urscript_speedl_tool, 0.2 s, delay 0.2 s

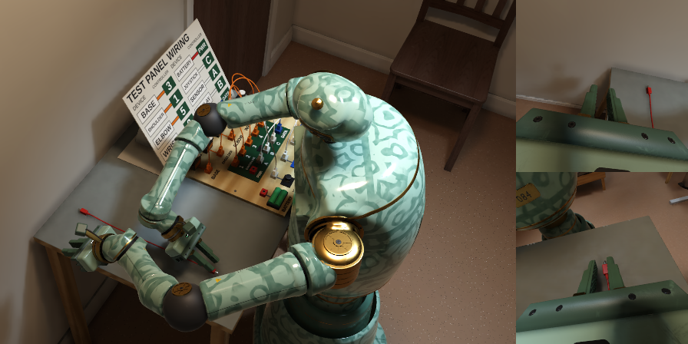R 1 1398 873, 73 61 -32, -41 1 -91, 19. L -348 1330 855, -75 57 33, 42 3 91, 19. Base. Camera 1433, 7 76 65, 100 -9 0

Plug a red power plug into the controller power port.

speedl(in_tool([-0.011, 0.009, -0.001, -0.06, 0.01, 0.06]), a=5) # right
rq_move(211) # right
speedl(in_tool([0.000, 0.000, 0.000, 0.00, 0.00, 0.00]), a=5) # left
rq_move(211) # left
set_base([0.000, 0.000, 0.00])
